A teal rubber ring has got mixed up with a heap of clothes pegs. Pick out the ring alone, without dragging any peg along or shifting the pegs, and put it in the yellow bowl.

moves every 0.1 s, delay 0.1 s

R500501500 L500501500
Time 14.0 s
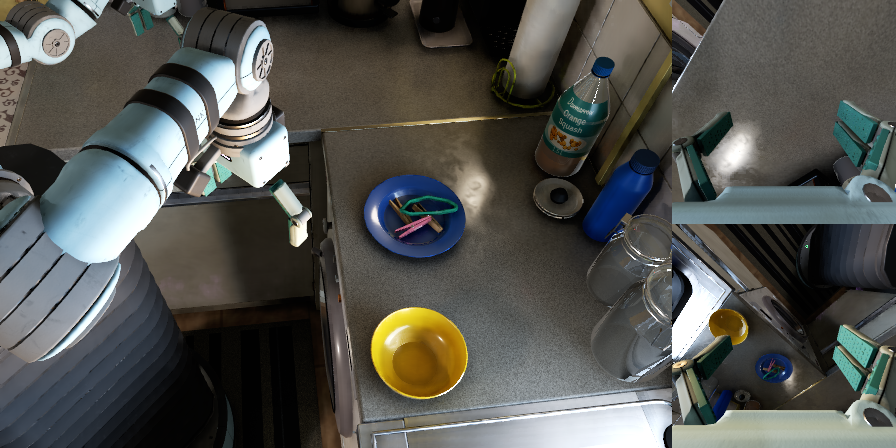C556 R476639347500600500422500563120e449585293 L412695497500600500422500563120e376658453

R501505500
R506505500501500499500
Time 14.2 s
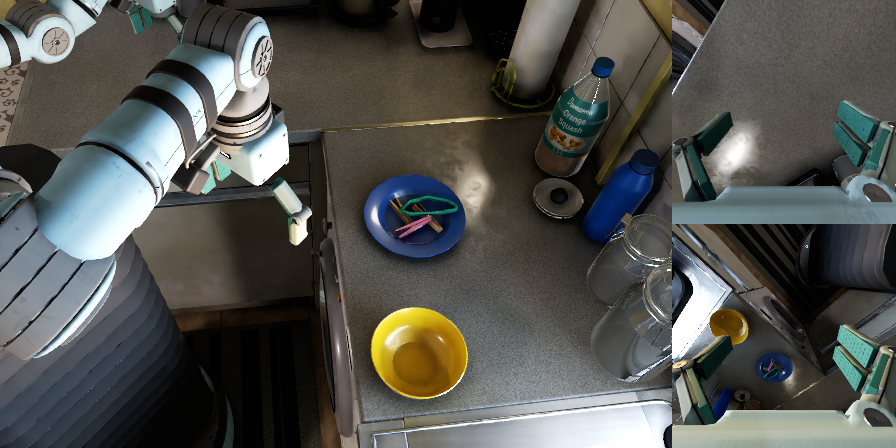C556 R476639347500600500422500563120e449585293 L412695497500600500422500563120e376658453

R514506500504501497500
R524506500506501494500
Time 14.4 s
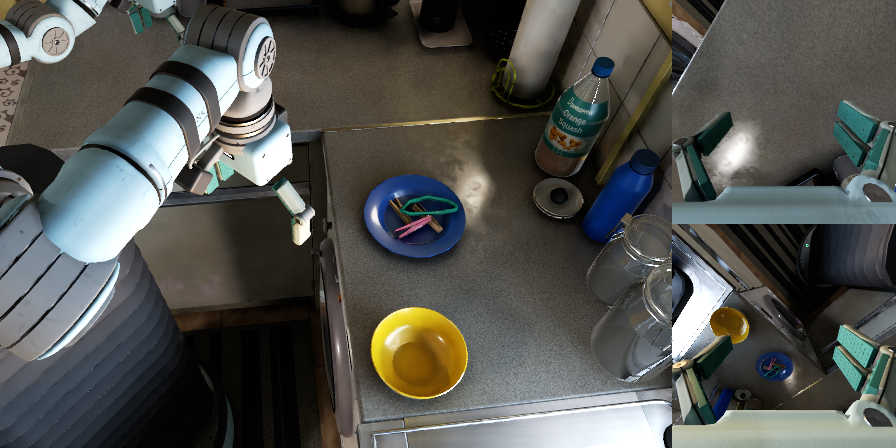C556 R478639347502600502423500563120e451587292 L412695497500600500422500563120e376658453

R533507500508502492500
R541508500510504490500
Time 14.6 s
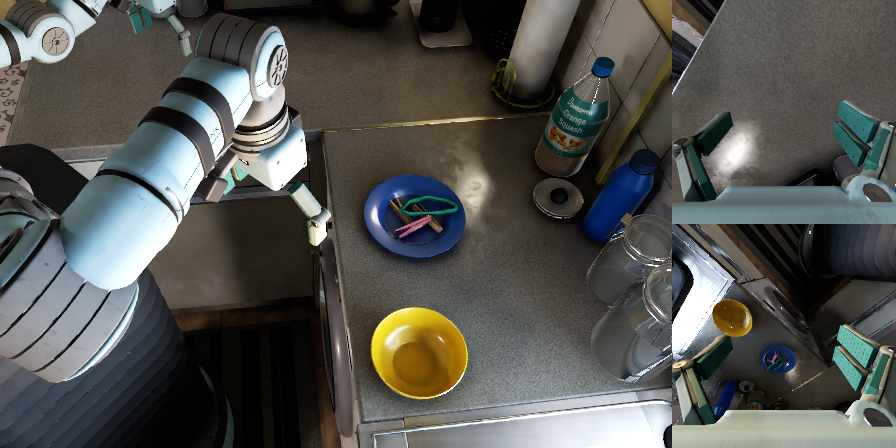C556 R487640347508599510424500565120e454591289 L412695497500600500422500563120e376658453

R550509500512506488500
R557512501513507487500
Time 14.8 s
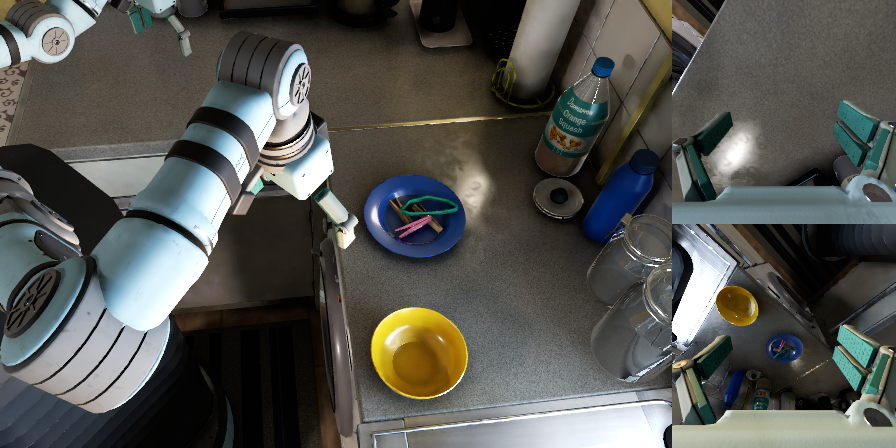C556 R495640347514598517426499567120e459600286 L412695497500600500422500563120e376658453

R562516502513510487500
R565521504514513488500
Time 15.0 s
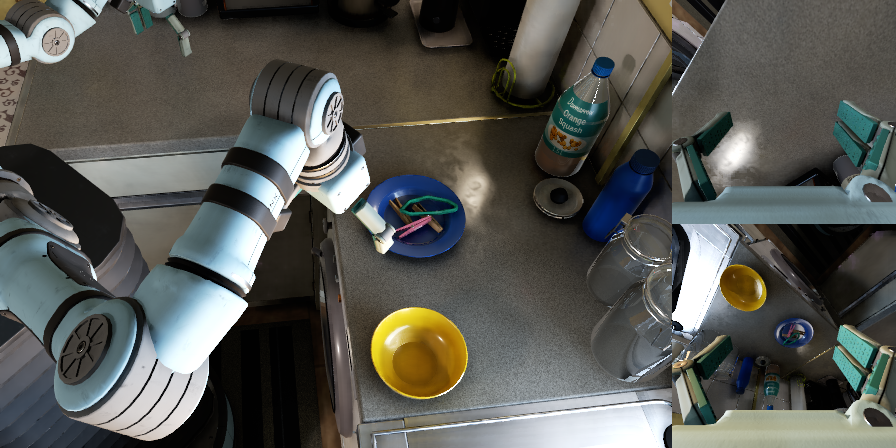C556 R508643347523594525430498571120e465611285 L412695497500600500422500563120e376658453

R565526505514515489500
R565534508513517490500e528570517
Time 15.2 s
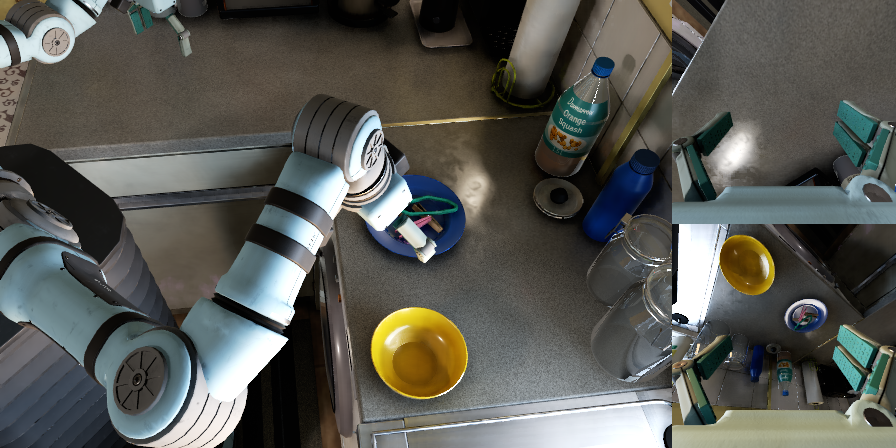C556 R522647348531589532437494578120e471623286 L412695497500600500422500563120e376658453

R560541513511518492500e525570528
R555548520510519494500e522568539
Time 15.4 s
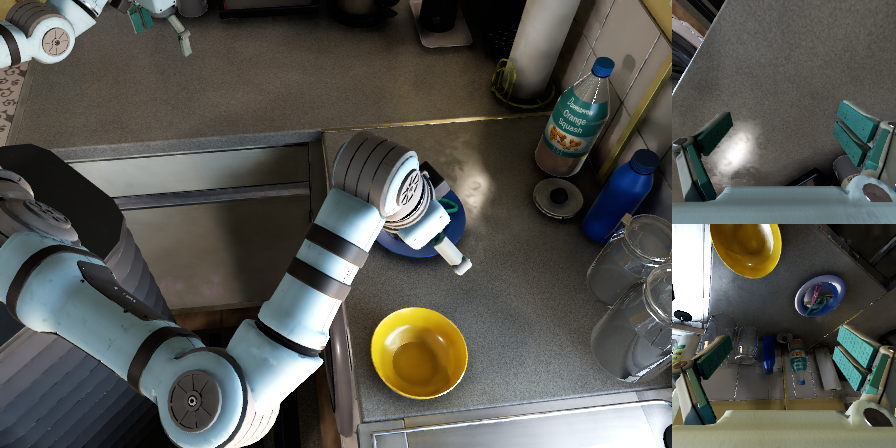C556 R534655349539585536447489584120e476638292 L412695497500600500422500563120e376658453

R546552527508519497500
R536556535506518499500
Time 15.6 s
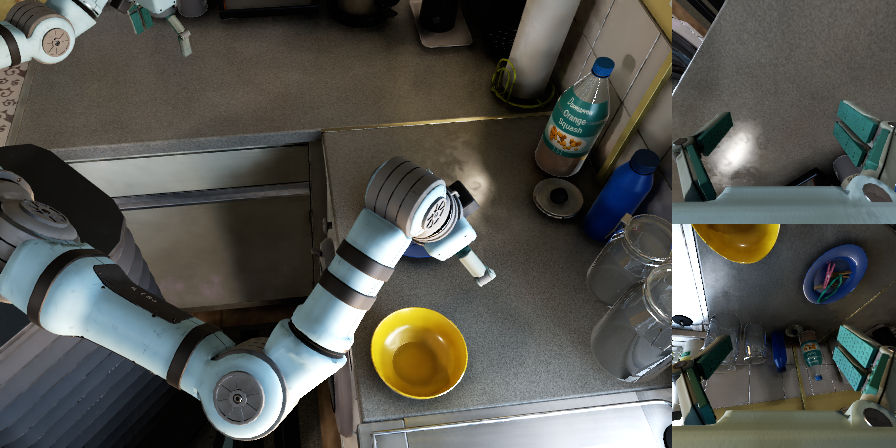C556 R544665354544582536458484589120e480651301 L412695497500600500422500563120e376658453

R524557542503517500500
R512554547500515501500
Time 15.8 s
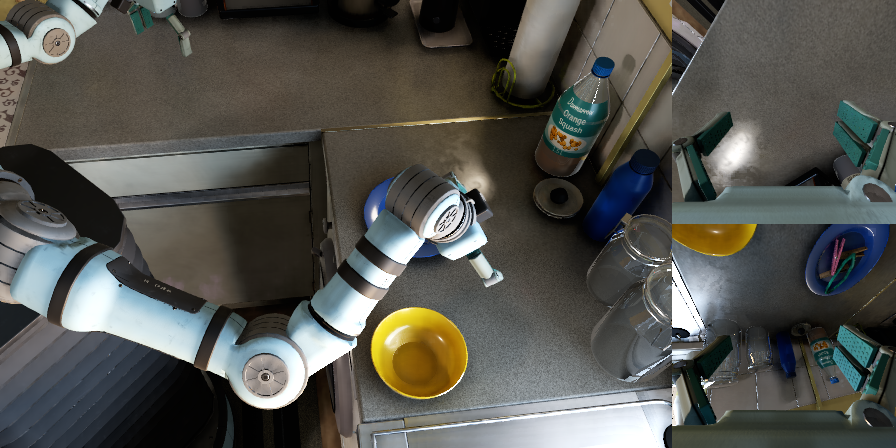C556 R550676363547582533468480593120e481661313 L412695497500600500422500563120e376658453

R503550550498512501500
R494543551497509501500
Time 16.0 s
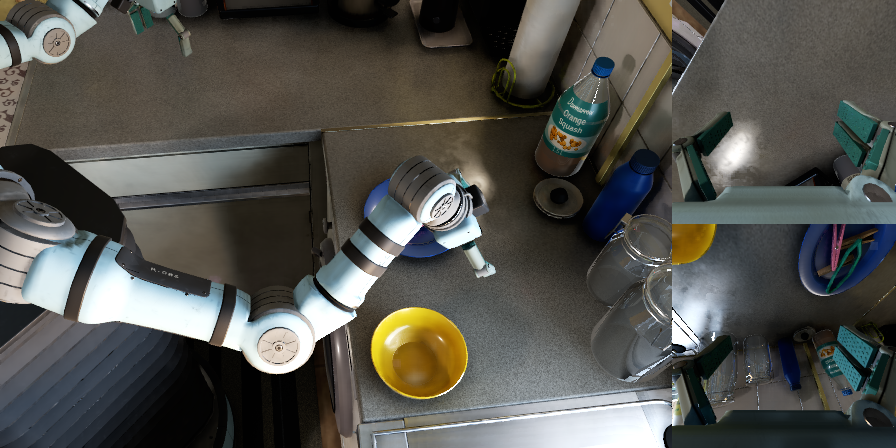C556 R551688375547584527478481596120e481668327 L412695497500600500422500563120e376658453

R488537550497506502500
R484530547497505501500
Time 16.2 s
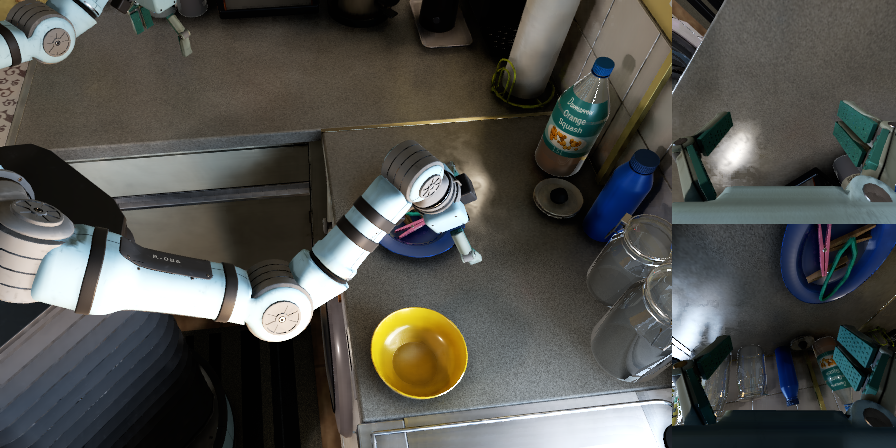C556 R549693383547585524482482597120e478672339 L412695497500600500422500563120e376658453

R483523542496503500500
R483518535496502500500
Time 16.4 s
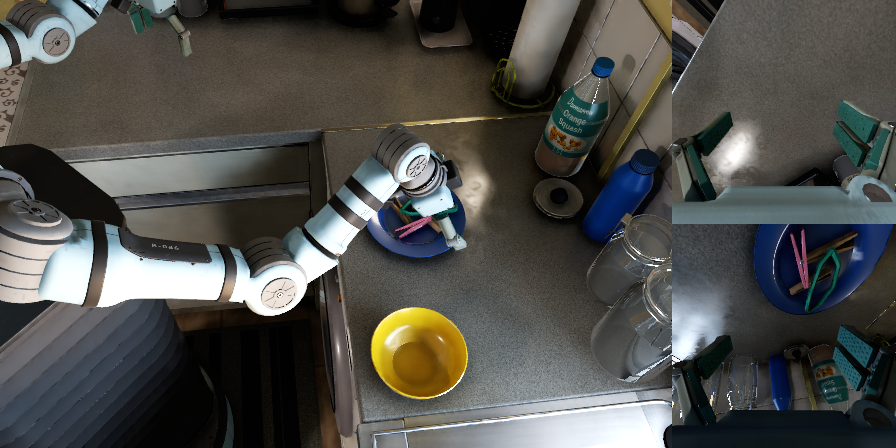C556 R546697392547586520485485598120e475674348 L412695497500600500422500563120e376658453

R485514527
R490510518499500500500
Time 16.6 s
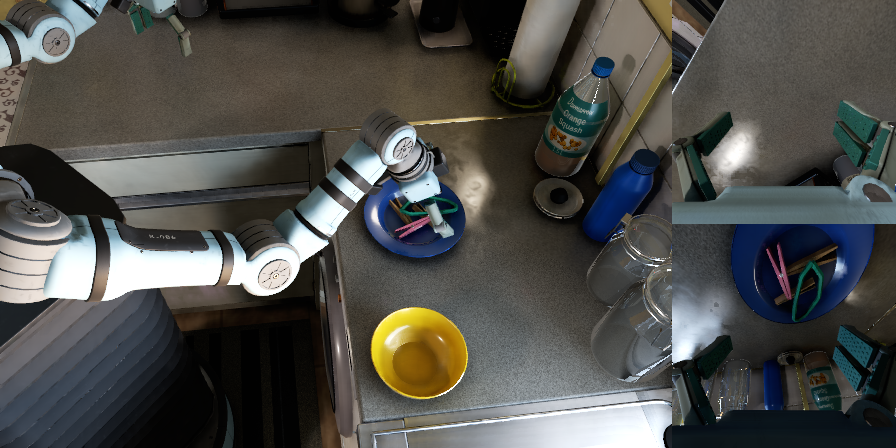C556 R543699398547587518486487598120e473675353 L412696497500600500422500563120e376658453

R495507509
hold
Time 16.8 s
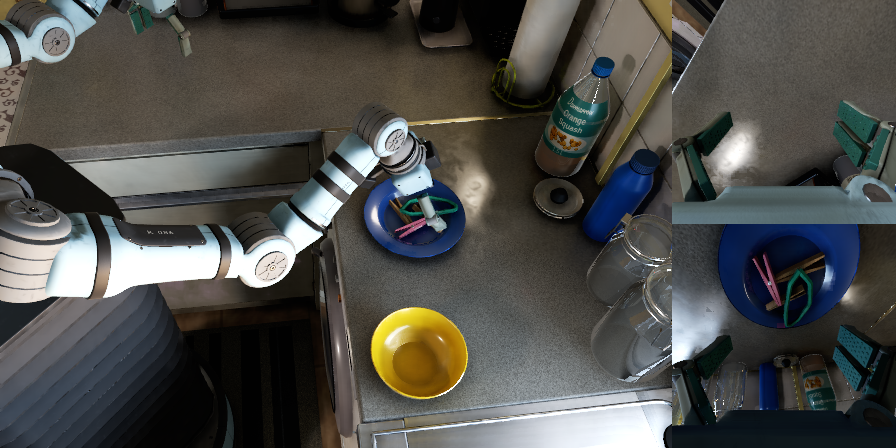C556 R542700401547587518486488598120e472675356 L412695497500600500422500563120e376658453

R500505500500500500500
hold
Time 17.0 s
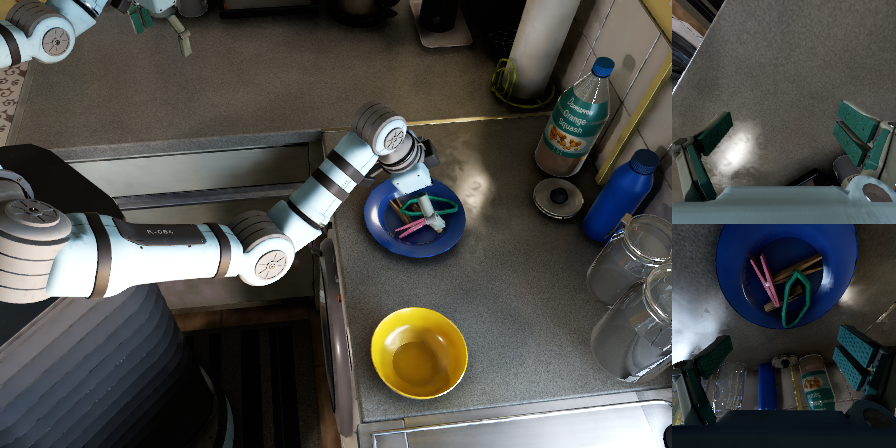C556 R542700400547587517486488598120e472675356 L412695497500600500422500563120e376658453

hold
R500508501500500499460
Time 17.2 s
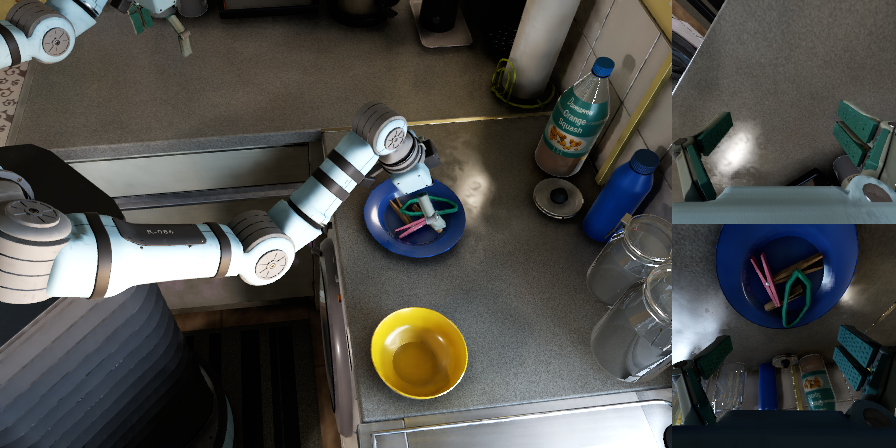C556 R542700401547587517486488598120e472675356 L412695497500600500422500563120e376658453

R501511502499501497460
R502513502498501496460
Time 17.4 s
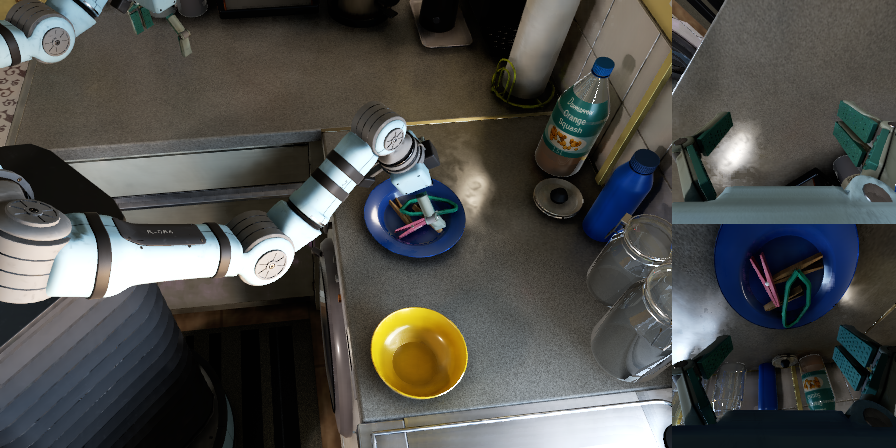C556 R542701401548586517486489598109e471676356 L412695497500600500422500563120e376658453

R503513503498501495460
R503513502499501495460
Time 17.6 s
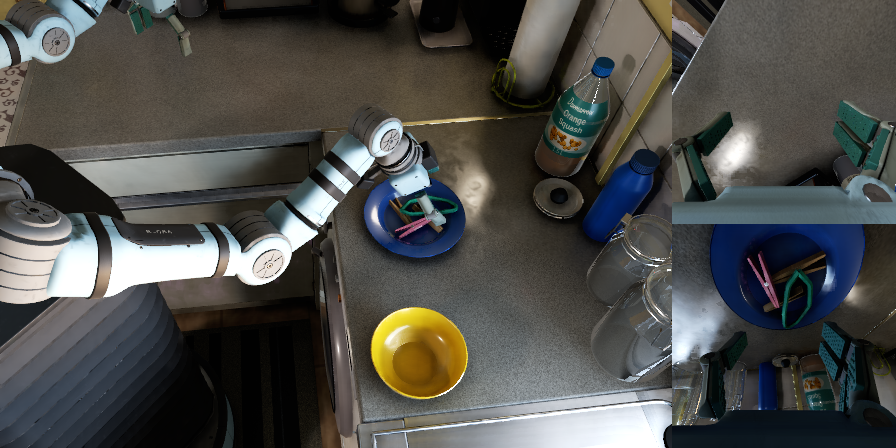C556 R543703402551585515486491599071e470677357 L412695497500600500422500563120e376658453

R503513503499501495460
R502513503499501496467
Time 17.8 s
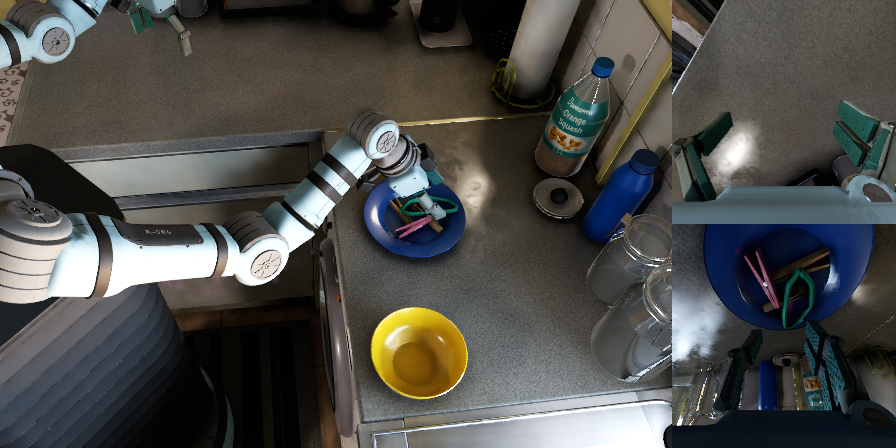C556 R544705402554583514487492599035e469678357 L412695497500600500422500563120e376658453

R502513502499501496500
R503512502499501496500
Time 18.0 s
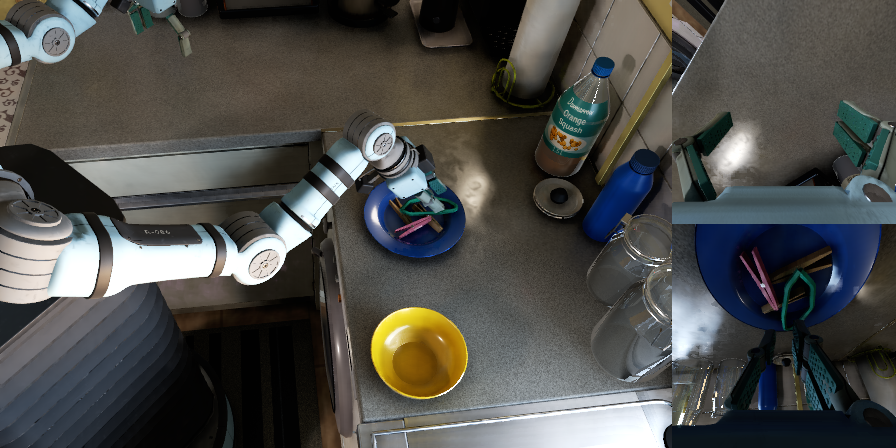C556 R544706403556582513487493599022e468679358 L412695497500600500422500563120e376658453

R502512502499501496500
R501509501499501497500
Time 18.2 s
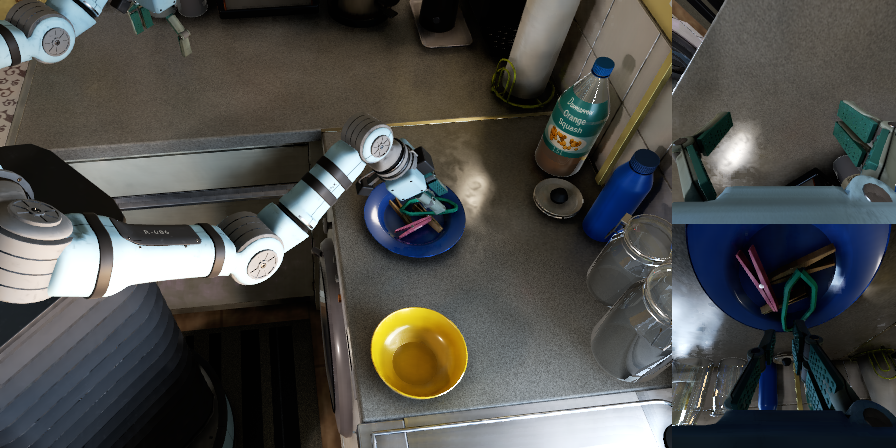C556 R545708403558580512488494599022e467680359 L412695497500600500422500563120e376658453

hold
hold
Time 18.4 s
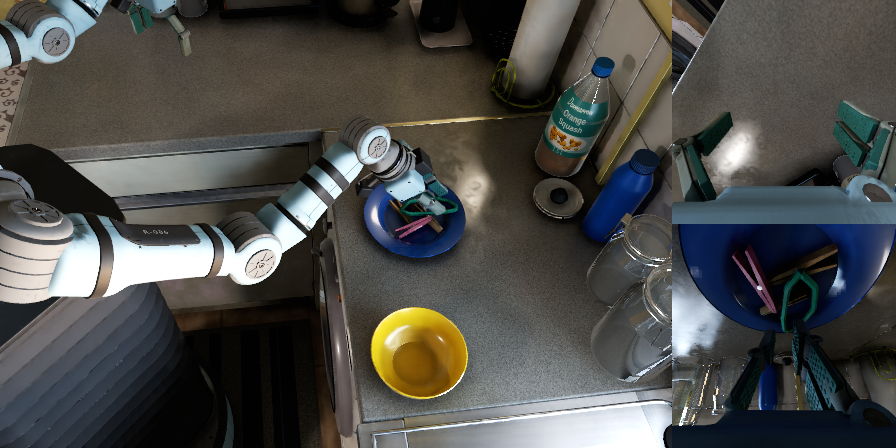C556 R545708403559580511488495599022e467680359 L412695497500600500422500563120e376658453

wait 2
R500506500
R500508500
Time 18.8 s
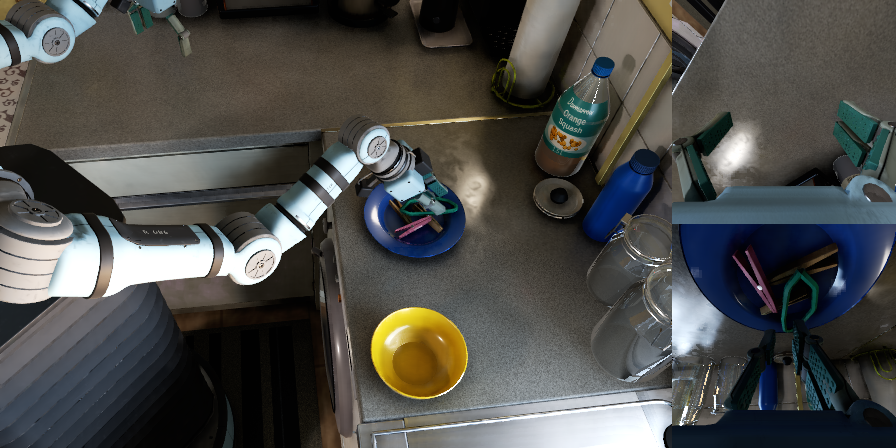C556 R545708403559580511488495599022e467680359 L412695497500600500422500563120e376658453

R500509500
hold
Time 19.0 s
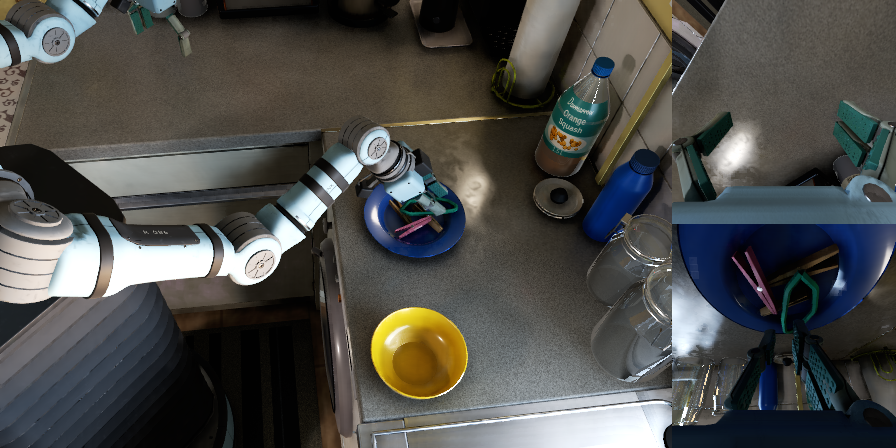C556 R545709403559580511488495599022e467680359 L412695497500600500422500563120e376658453

hold
hold
R504511501
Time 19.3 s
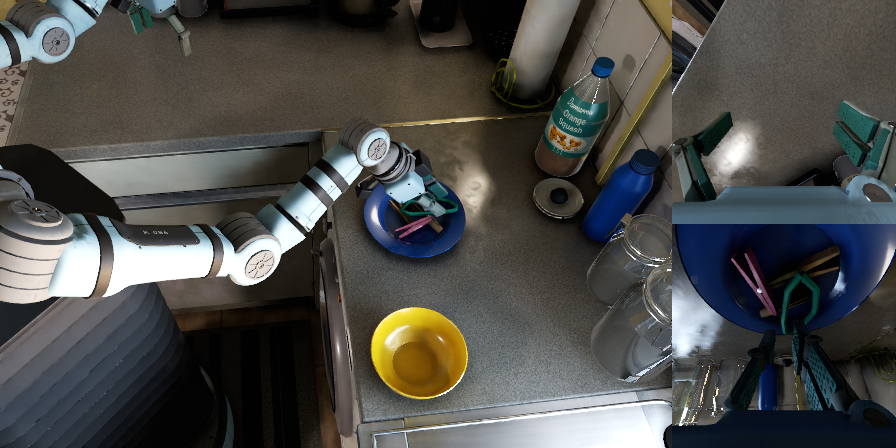C556 R545709403559580511488495599022e467680359 L412695497500600500422500563120e376658453

R508516501
R509517502
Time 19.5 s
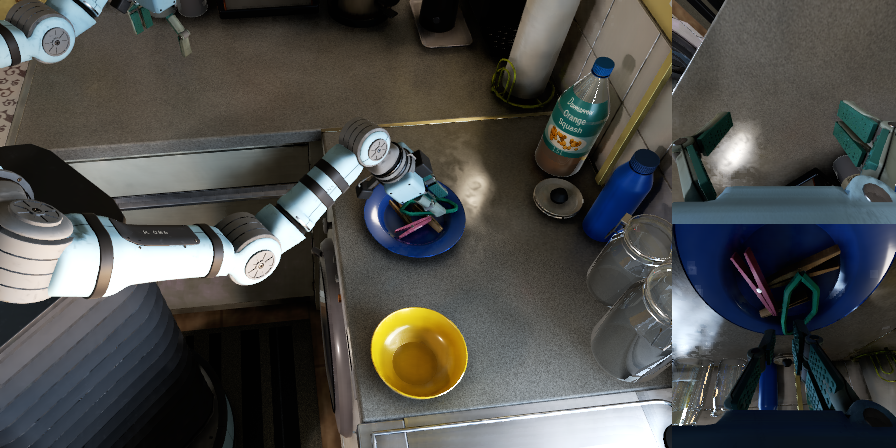C556 R546711403559580511488495599022e467679360 L412695497500600500422500563120e376658453

R507516501
R506514501
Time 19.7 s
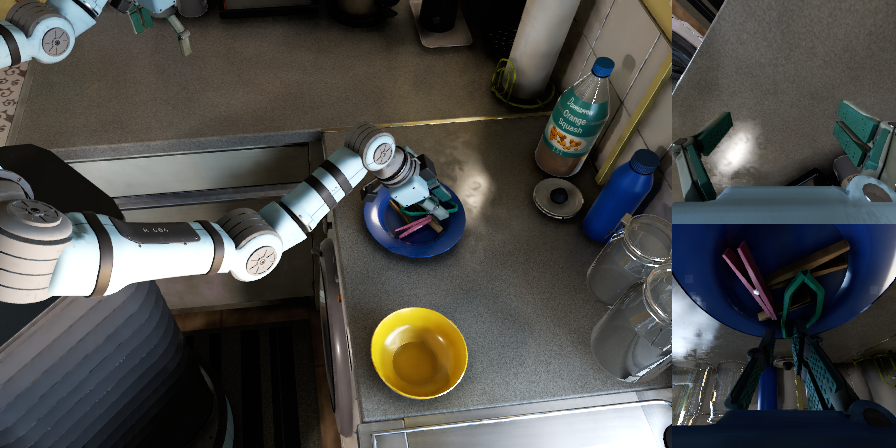C556 R548714404559580511489495599022e468678360 L412695497500600500422500563120e376658453

R505512501
R503509501
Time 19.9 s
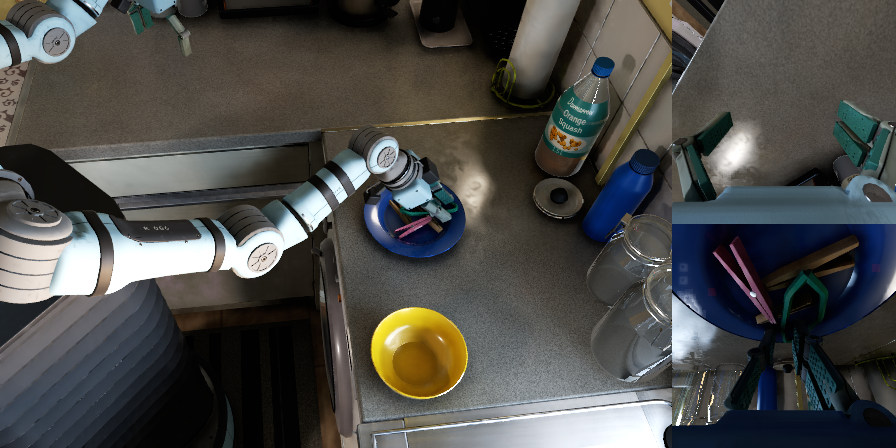C556 R549716404559580511489495599022e468677361 L412695497500600500422500563120e376658453

hold
hold
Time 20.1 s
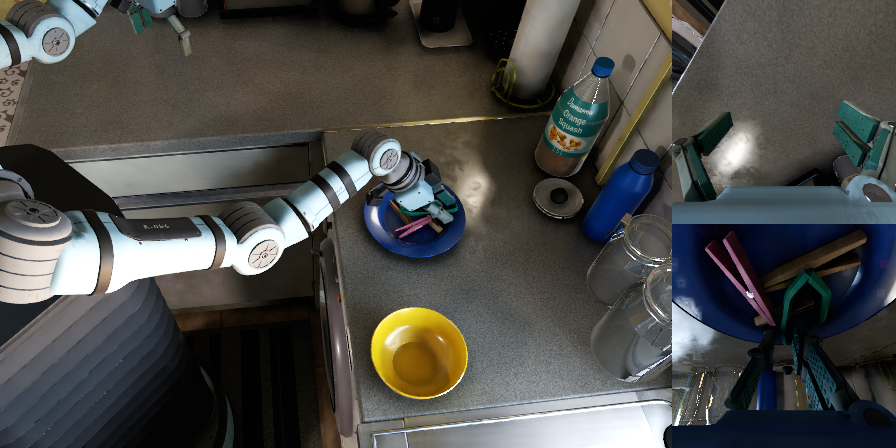C556 R550716404559580511488495599022e468677361 L412695497500600500422500563120e376658453

R500504500500500500485
hold
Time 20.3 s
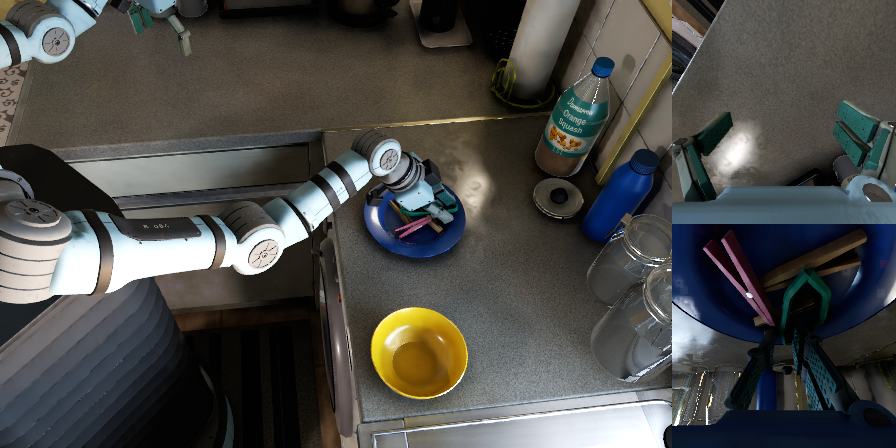C556 R550716404559580511488495599018e468677361 L412695497500600500422500563120e376658453

hold
R499505499
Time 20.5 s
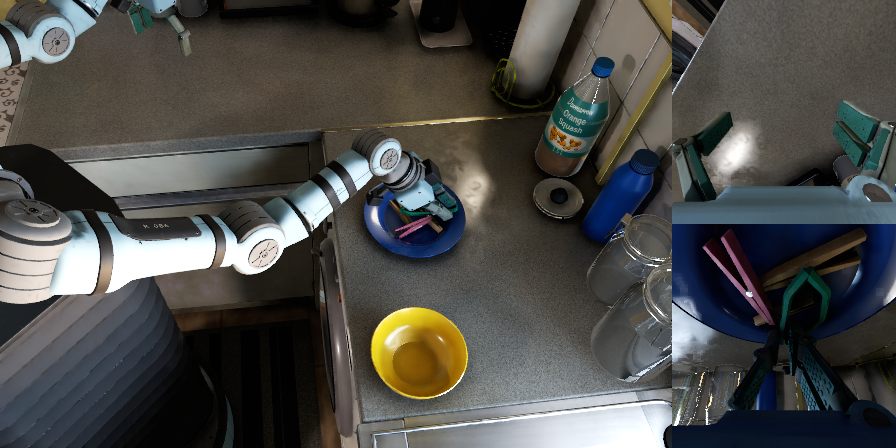C556 R550716404559580511488495599007e468677361 L412695497500600500422500563120e376658453

hold
R500505500500500500497
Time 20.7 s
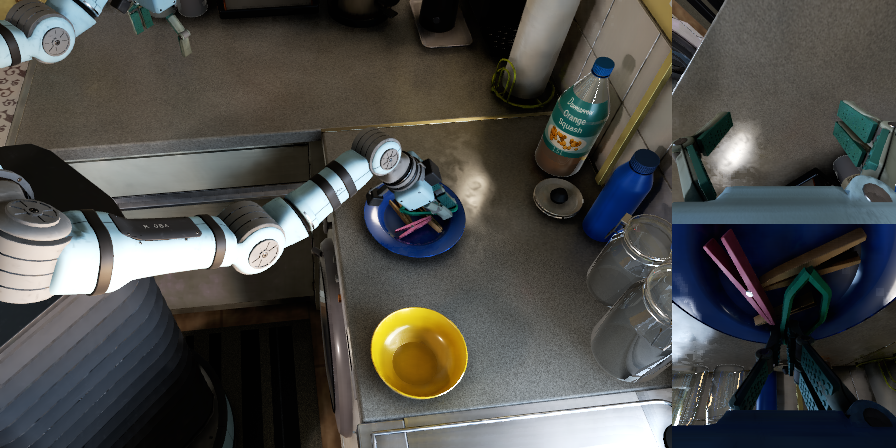C556 R550716404559580511488495599007e468677361 L412695497500600500422500563120e376658453

R500504500500500500506
R500500500
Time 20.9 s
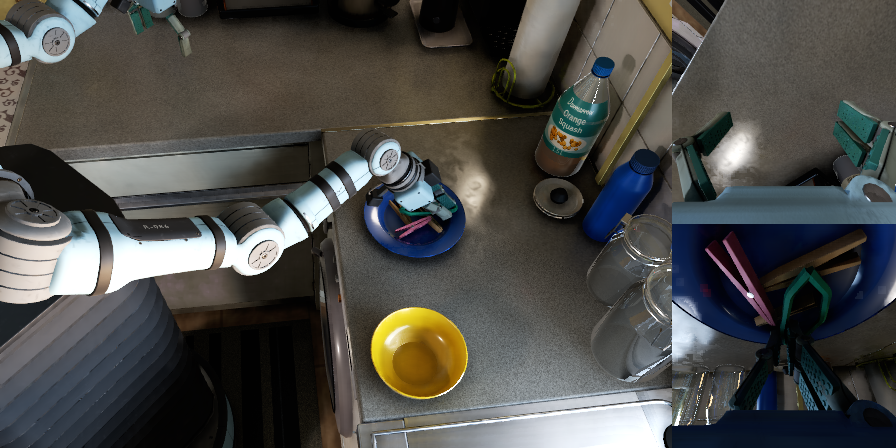C556 R550716404559580511488495599007e468677361 L412695497500600500422500563120e376658453

R500496500
R500491500
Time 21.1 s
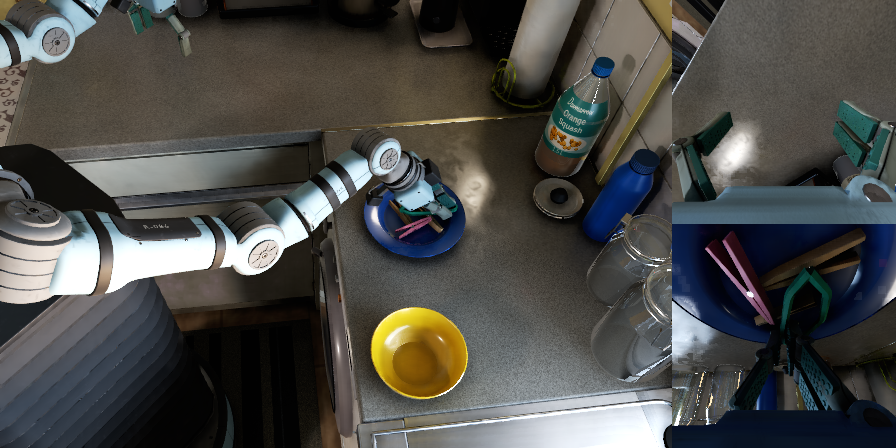C556 R550715404559580511488495599007e468677361 L412695497500600500422500563120e376658453

R500487499
R499480497
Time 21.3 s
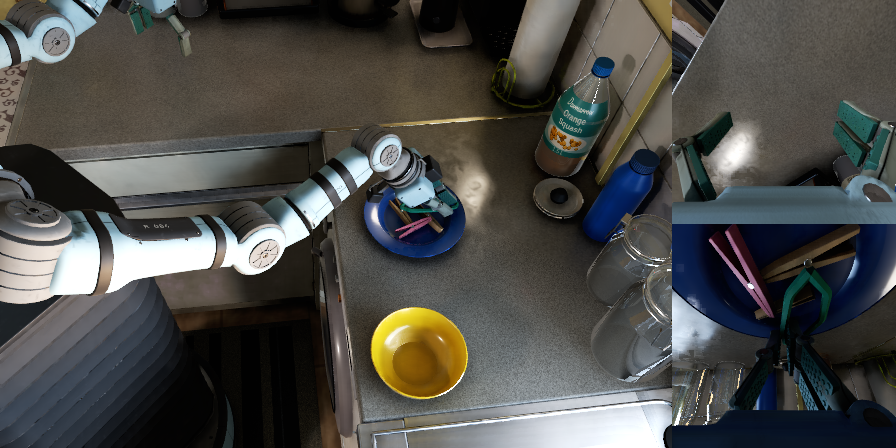C556 R550712404559580511488495599007e469676361 L412695497500600500422500563120e376658453

R499476494
R499480493
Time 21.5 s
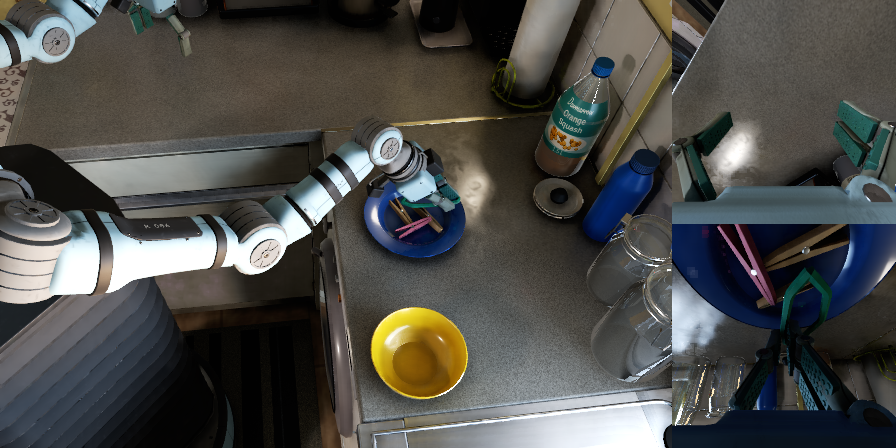C556 R549706403560580511488495599007e470676360 L412695497500600500422500563120e376658453

R499488493
R499496496
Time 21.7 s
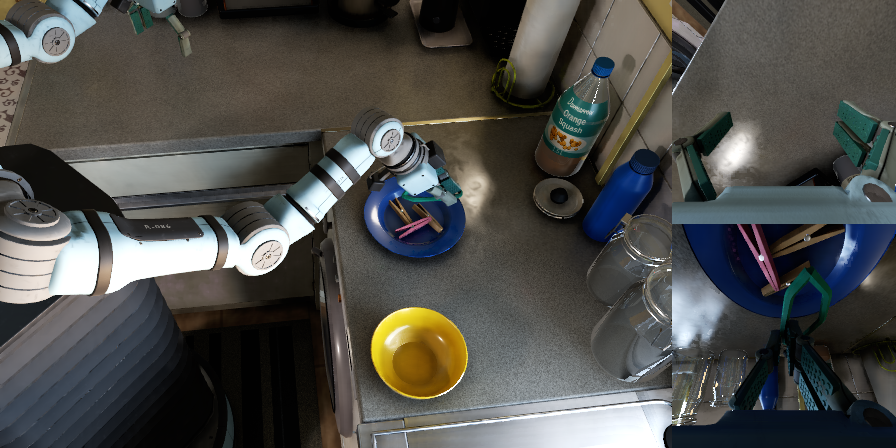C556 R549701402559580511488495599007e470675359 L412695497500600500422500563120e376658453

hold
R500505500
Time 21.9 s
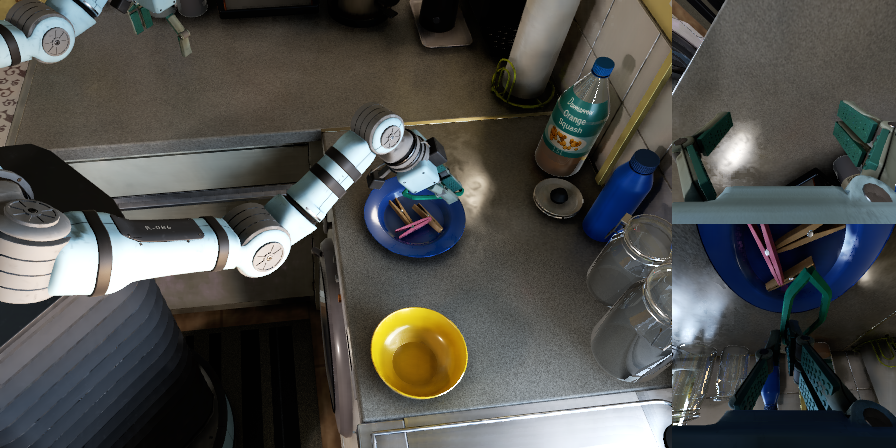C556 R549700401559580511488495599007e471675359 L412695497500600500422500563120e376658453

hold
R499505498
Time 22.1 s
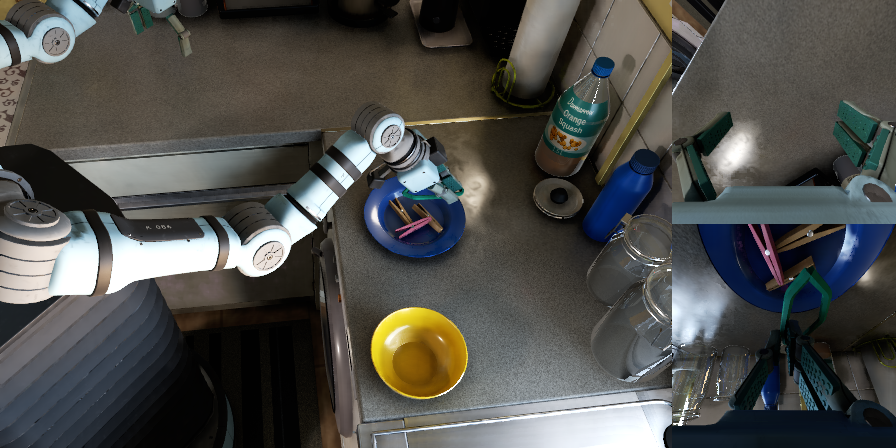C556 R549700401559580511488495599007e471675359 L412695497500600500422500563120e376658453

R498504490498500500500
R497503480496500500500
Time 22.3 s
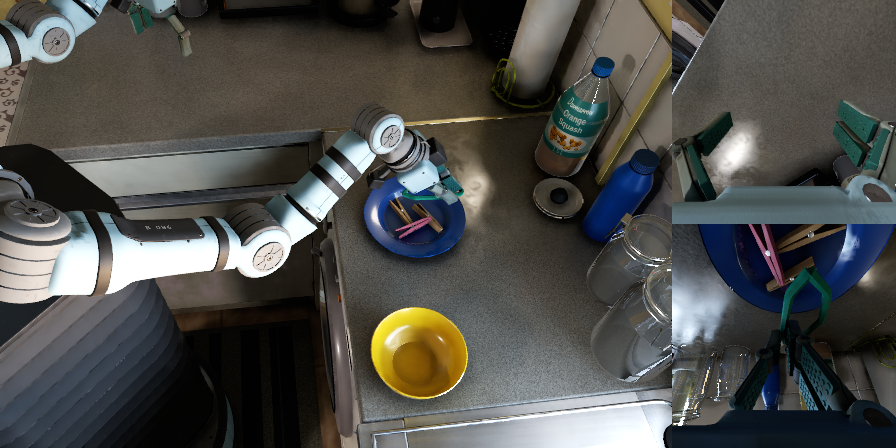C556 R549700400559580510488496599007e471676358 L412696497500600500422500563120e376658453

R495502466493500500500
R493501453491501500500
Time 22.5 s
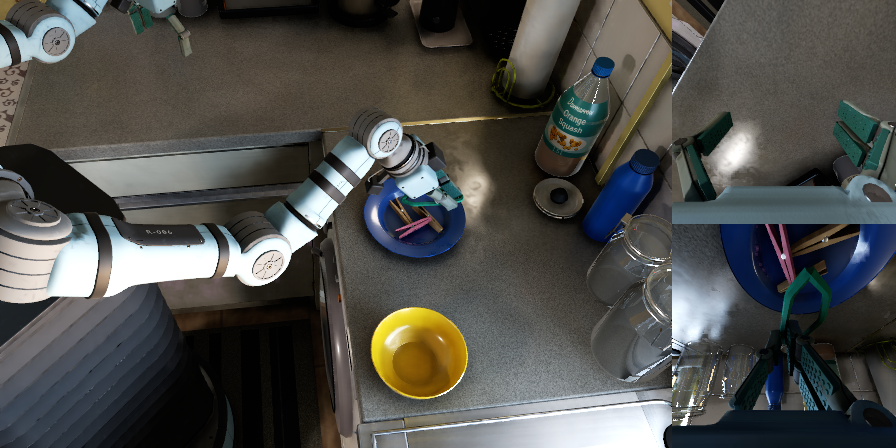C556 R548699394560580507488500599007e471678354 L412696497500600500422500563120e376658453

R491501445489501500500
R491501443488501501500
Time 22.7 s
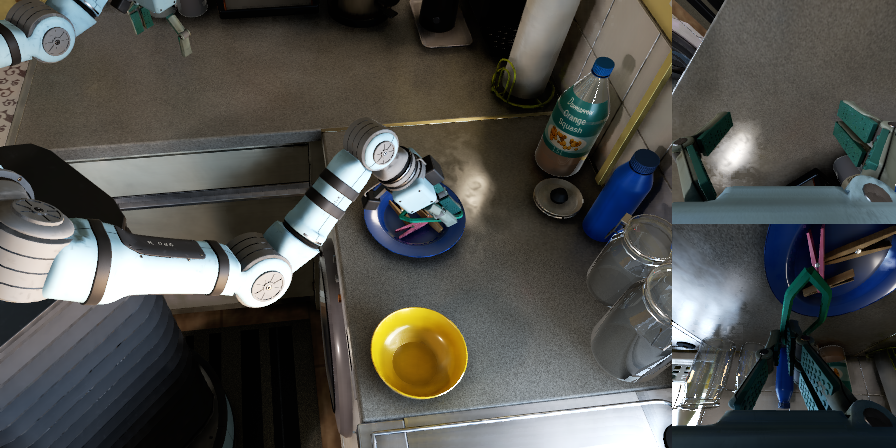C556 R546698383561580502488507599007e471681345 L412695497500600500422500563120e376658453

R491500442488501501500
R492500443488501501500
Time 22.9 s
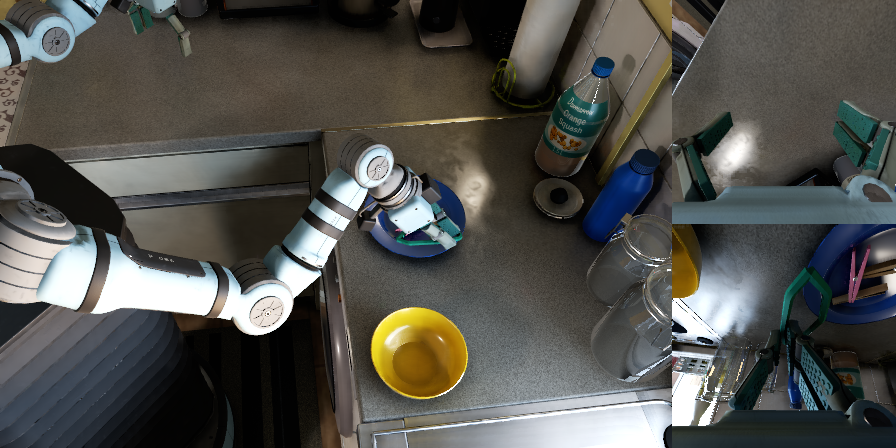C556 R543697371561579496488514598007e472682335 L412695497500600500422500563120e376658453

R492500443487501501500
R491500441487501501500
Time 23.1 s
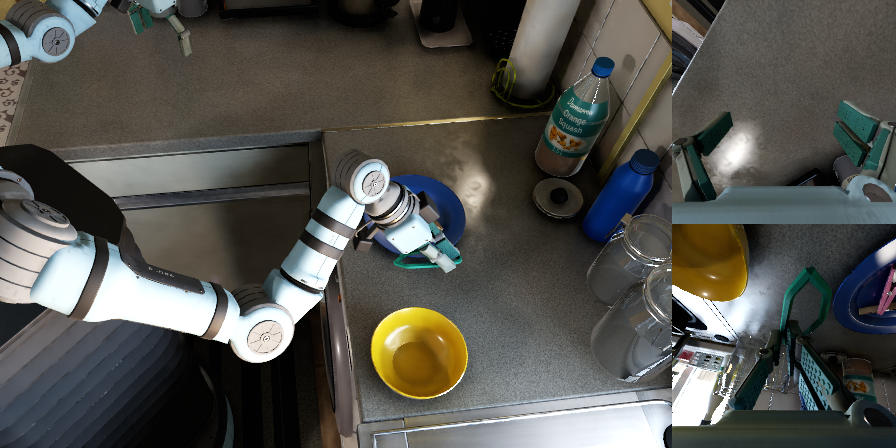C556 R542696359561579489488523597007e473681325 L412695497500600500422500563120e376658453

R491501441488501500500
R491503444489501500500
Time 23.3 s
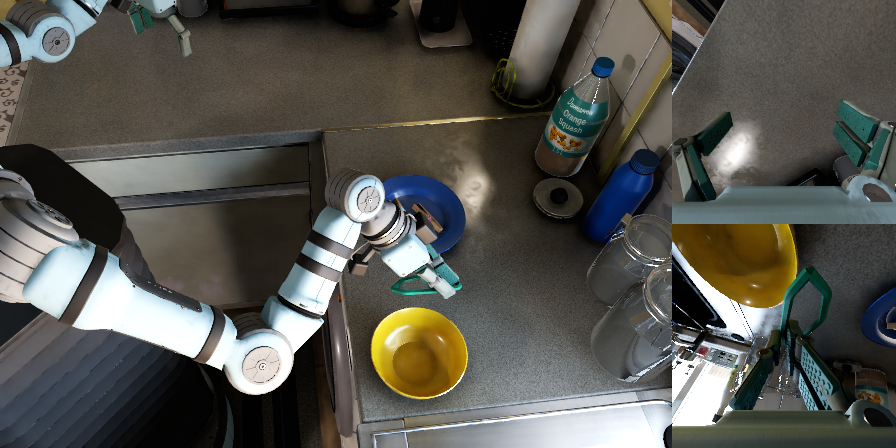C556 R540695347561577482489531594007e473677312 L412696497500600500422500563120e376658453

R492511454490501501500
R494522466493501502500
